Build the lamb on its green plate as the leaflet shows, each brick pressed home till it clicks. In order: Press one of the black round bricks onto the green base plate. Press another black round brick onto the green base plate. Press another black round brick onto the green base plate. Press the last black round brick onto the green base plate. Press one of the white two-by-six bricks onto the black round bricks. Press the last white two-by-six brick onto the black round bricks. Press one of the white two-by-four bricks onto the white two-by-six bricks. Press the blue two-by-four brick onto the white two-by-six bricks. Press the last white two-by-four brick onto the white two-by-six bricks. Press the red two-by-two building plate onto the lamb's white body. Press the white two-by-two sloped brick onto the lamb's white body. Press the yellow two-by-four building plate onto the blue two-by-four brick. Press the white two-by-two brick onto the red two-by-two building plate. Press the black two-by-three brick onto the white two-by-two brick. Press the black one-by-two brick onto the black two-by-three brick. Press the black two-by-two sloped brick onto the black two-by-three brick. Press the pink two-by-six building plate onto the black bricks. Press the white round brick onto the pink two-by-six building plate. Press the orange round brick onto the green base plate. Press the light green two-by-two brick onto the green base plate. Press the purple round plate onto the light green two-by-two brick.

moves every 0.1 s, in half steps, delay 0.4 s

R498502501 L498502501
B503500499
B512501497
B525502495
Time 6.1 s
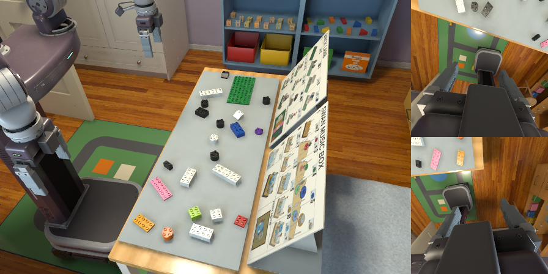C545 R406640365500600501482501402094e372534399 L447644507501600499481500402094e401536515

B537503492
R511504501 B547503490
B554503488
B559504487
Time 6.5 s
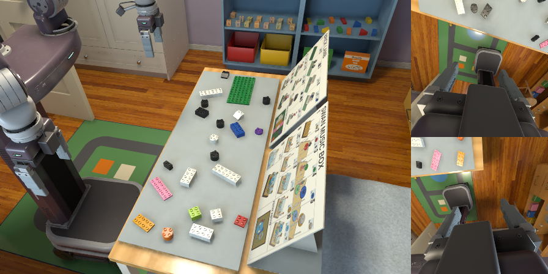C545 R408640364501600501481501402094e374534399 L449644506501600499481500402094e404536515

B560504487
B559504487
B556503488
B549503489
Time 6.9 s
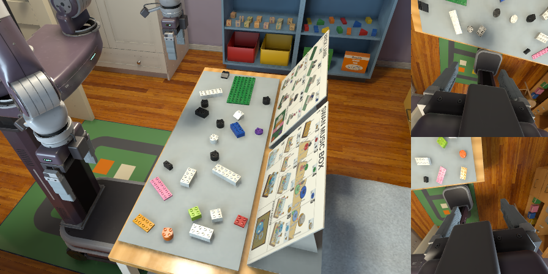C545 R426640360500600501478501402094e391534396 L471644499500600499478500402094e423536510

B540503491
B529502493
B516501497
hold
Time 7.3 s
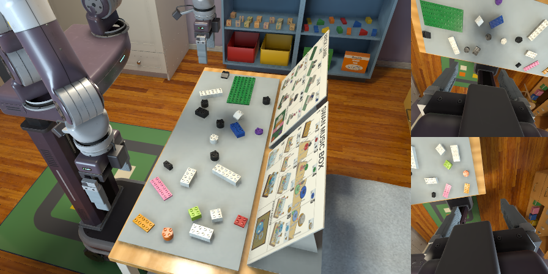C545 R448640353500600501474501403094e416534390 L499645490500600499474500403094e454536503

hold
hold
hold
hold
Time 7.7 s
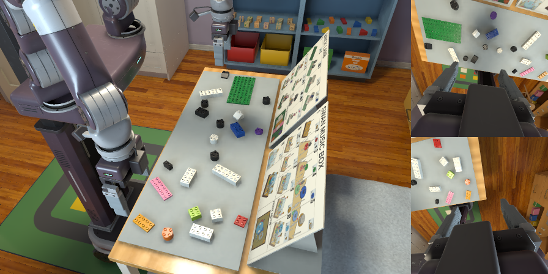C545 R455640350500600501473501404094e423534388 L507644488500600499473500404094e462535501

hold
hold
hold
L490514510500496500460
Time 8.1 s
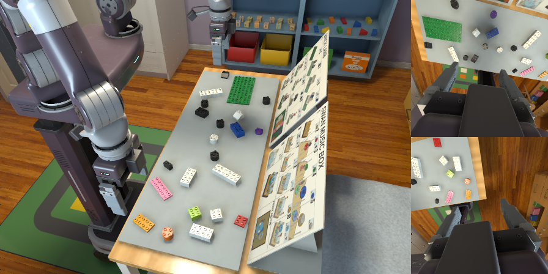C545 R454640351500600501473501404094e423534388 L506644488500600499473500404094e462536500

L486534518500492500460
L477562530500482500465
L469584539500472500500
L464600545500464500500
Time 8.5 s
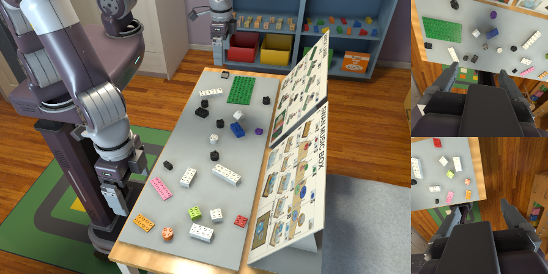C545 R454640351500600501473501404094e423534388 L506645488500600499474500404080e463536501

L462606546499460498500
L462608546499456498500
L461608548502454499500
L462606546502456499500
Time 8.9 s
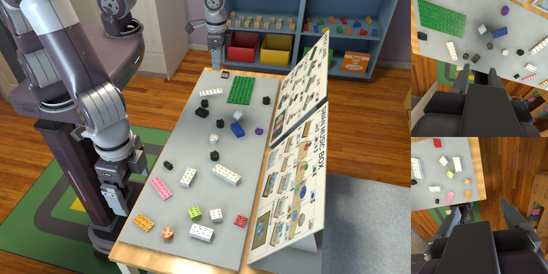C545 R454640351500600501473501404094e423534388 L502659494500600500489500401045e468540501

L464606545502460499500e557584532
L469594539499468498500e547578532
L474578532499476498500e534568532
L483554521500484497500
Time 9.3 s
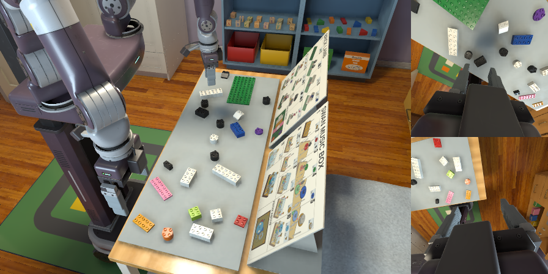C545 R454640351500600501473501404094e423534388 L494682504500600500520500402045e480555505

L490532513
L492516506
L497506502500500500500
hold
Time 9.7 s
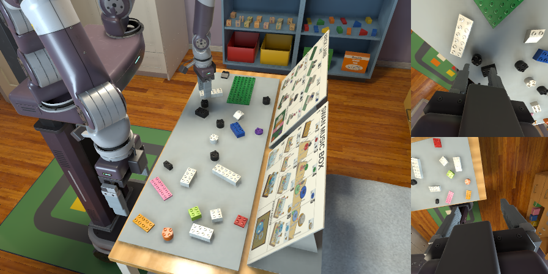C545 R454640351500600501473501404094e423534388 L489700512500600499541500409045e490573512

hold
hold
hold
hold
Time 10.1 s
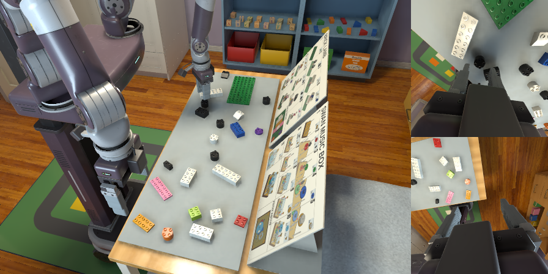C545 R454640351500600501473501404094e423534388 L488703513500600500542500409045e491577514

L498504501
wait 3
L498504501500518500493
L498506501500538500500
L498514501500554500500
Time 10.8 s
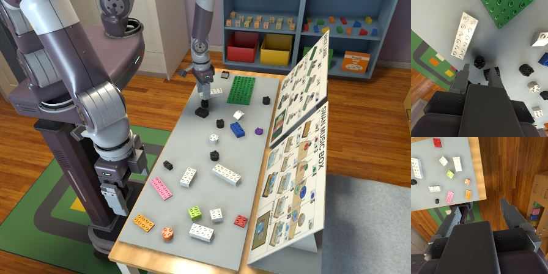C545 R454640351500600501473501404094e423534388 L488703513500600500542500409045e491577514

L500520500500560500500
L500530500500550500500
L498536501500532500500
L498538501499516498500
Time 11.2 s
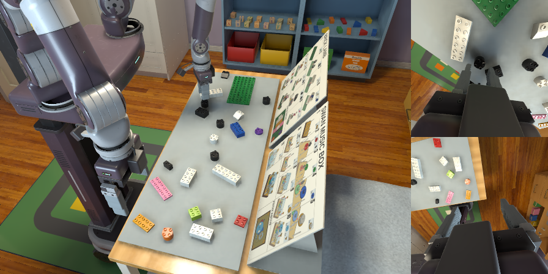C545 R454640351500600501473501404094e423534388 L488704513500600500525500403038e491578514

L498534501
L498524501
L500516500
hold
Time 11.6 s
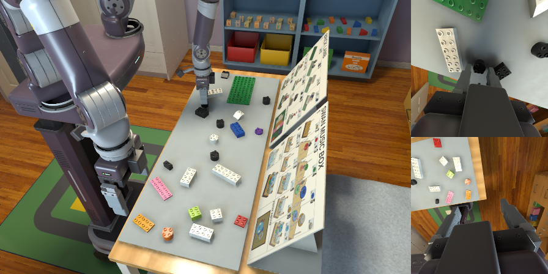C545 R454640351500600501473501404094e423534388 L488711513500600500493500400038e493585514

hold
L498502501
hold
L498502501500500500462
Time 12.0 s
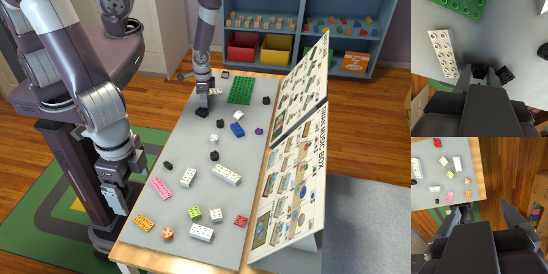C545 R454640351500600501473501404094e423534388 L488715513500600500493500400038e494589514

hold
hold
hold
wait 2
L498498501
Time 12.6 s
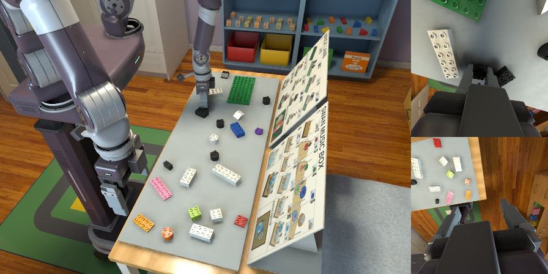C545 R454640351500600501473501404094e423534388 L488715513500600500493500400030e494589514

L498482501501500504500
L502464506500500507500
L527448529499504508500
L558444556497510510500
L582462578498512507500
L597484587498514504500
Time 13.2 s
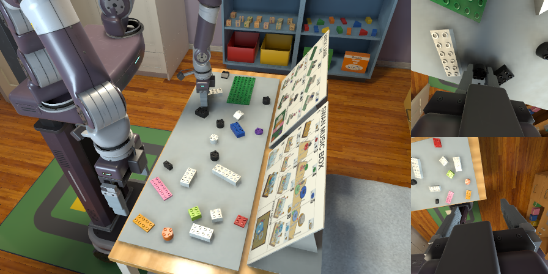C545 R454640351500600501473501404094e423534388 L488712513498600500493500400030e494587514

L603502592498514501500
L602510593499514498500
L589516583501512494500
L572516568503508490500
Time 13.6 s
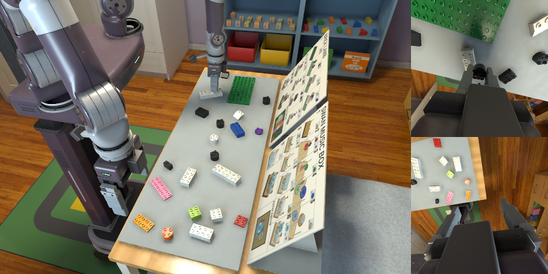C545 R454640351500600501473501404094e423534388 L501702526493600498486497401030e493577523

L552516548506504488500
L533512530504502489500
L515508513502502493500
hold
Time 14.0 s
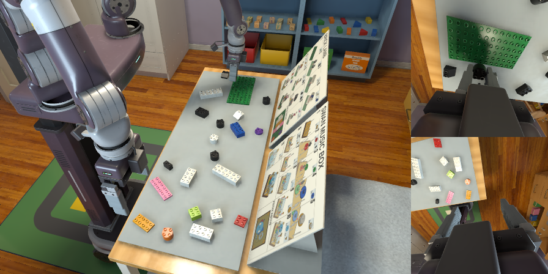C545 R454640351500600501473501404094e423534388 L521704543494600498477496403030e494584534

L498502501502500499500
hold
hold
hold
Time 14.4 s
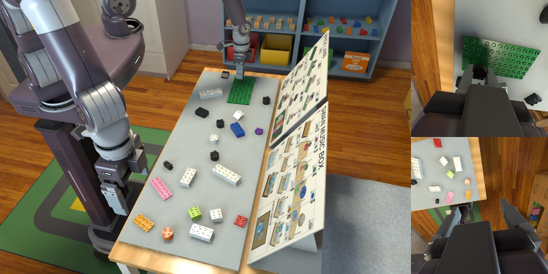C545 R454640351500600501473501404094e423534388 L528706549500600500475500403030e495589537

L497514500
L497524500
L497524500
L497518500
L498510501
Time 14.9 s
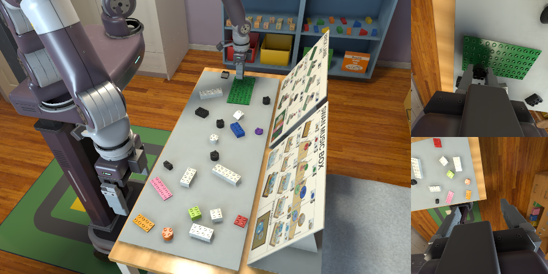C545 R454640351500600501473501404094e423534388 L527706549500600500475500403030e495589537

hold
hold
hold
hold
